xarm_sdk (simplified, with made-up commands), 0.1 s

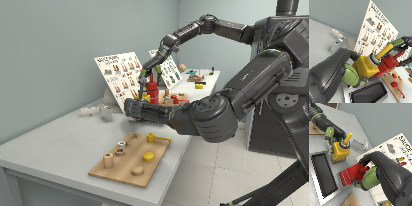R 538 -67 145, 0 0 -100, 83 55 0, 46, tips 16 15 124, 24 77 126, 6 75 125, -11 43 56, -22 42 51. L 544 55 77, -16 -93 -32, -99 16 3, 51, tips 15 -14 124, 24 -80 125, 6 -80 126, -10 -43 56, -22 -42 51. Base. Camera 232 896 372, 27 -91 -31, -96 -29 0
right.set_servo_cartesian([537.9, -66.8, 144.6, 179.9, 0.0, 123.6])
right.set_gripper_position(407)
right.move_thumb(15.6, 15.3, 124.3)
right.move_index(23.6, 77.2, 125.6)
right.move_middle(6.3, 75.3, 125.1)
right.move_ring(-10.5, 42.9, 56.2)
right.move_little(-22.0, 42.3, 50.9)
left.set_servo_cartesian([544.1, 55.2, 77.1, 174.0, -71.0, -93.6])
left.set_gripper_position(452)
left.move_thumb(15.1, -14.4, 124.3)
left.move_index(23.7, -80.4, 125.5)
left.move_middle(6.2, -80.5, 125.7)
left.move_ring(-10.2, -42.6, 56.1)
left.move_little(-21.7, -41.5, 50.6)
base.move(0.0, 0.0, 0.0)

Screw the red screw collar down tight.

right.set_servo_cartesian([537.0, -66.2, 143.6, 180.0, 0.0, 117.6])
right.set_gripper_position(275)
right.move_thumb(17.1, 30.5, 122.2)
right.move_index(22.6, 68.9, 124.6)
right.move_middle(6.3, 68.8, 123.5)
right.move_ring(-10.8, 43.2, 56.1)
right.move_little(-21.3, 41.5, 51.6)
left.set_servo_cartesian([543.7, 55.1, 77.2, 173.8, -70.9, -93.5])
left.set_gripper_position(324)
left.move_thumb(17.5, -35.0, 120.7)
left.move_index(22.5, -69.8, 124.2)
left.move_middle(6.1, -67.7, 122.5)
left.move_ring(-10.6, -42.1, 55.9)
left.move_little(-21.2, -41.5, 50.5)
base.move(0.0, 0.1, 0.0)
